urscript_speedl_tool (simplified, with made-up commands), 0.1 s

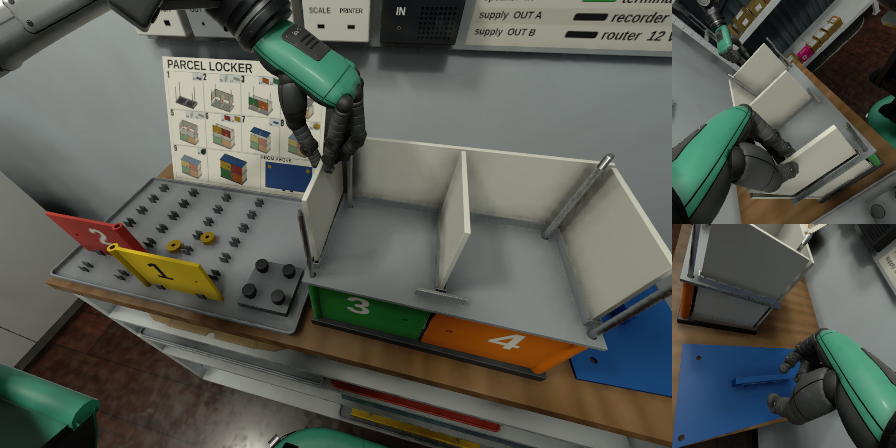R 487 277 184, 0 100 0, -70 0 71, 16, tips 15 25 125, 15 69 125, 6 43 74, -10 40 66, -21 39 59. L -19 197 284, 2 100 3, -94 1 34, 2, tips 16 -35 125, 21 -51 126, 4 -52 124, -12 -49 121, -28 -49 110. Base. Head 15 40. Camera 478, -3 74 67, 100 4 0

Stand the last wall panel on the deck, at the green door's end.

right: speedl(in_tool([0.000, 0.000, 0.000, 0.00, 0.00, 0.00]), a=5)
right: rq_move(212)
right: set_thumb([0.000, 0.000, 0.000])
right: set_index([0.000, 0.000, 0.000])
right: set_middle([0.000, 0.000, 0.000])
right: set_ring([0.000, 0.000, 0.000])
right: set_little([0.000, 0.000, 0.000])
left: speedl(in_tool([0.010, -0.001, 0.010, 0.00, 0.00, 0.00]), a=5)
left: rq_move(255)
left: set_thumb([0.000, 0.000, 0.000])
left: set_index([0.000, 0.000, 0.000])
left: set_middle([0.000, 0.000, 0.000])
left: set_ring([0.000, 0.000, 0.000])
left: set_little([0.000, 0.000, 0.000])
set_base([0.000, 0.000, 0.00])
set_head([0.00, 0.00])
